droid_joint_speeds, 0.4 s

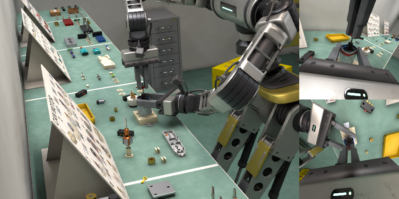R joints 102 16 -104 97 -80 78 -11, 411 -12 123, 0 0 -100, 100 -1 0, 11. L joints 64 36 -119 117 -59 -57 -60, 408 -10 73, 73 -68 -3, -68 -73 0, 49. Torso joints 381. Base. Camera 761 1381 642, -24 -90 -37, -96 28 -8

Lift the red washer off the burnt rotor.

[0.18, 0.04, 0.09, 0.02, 0.18, 0.13, -0.03, 1.00, 0.00, 0.00, 0.00, 0.00, -0.01, -0.01, -0.01, 0.42, 0.004, 0.000, 0.000, 0.000]
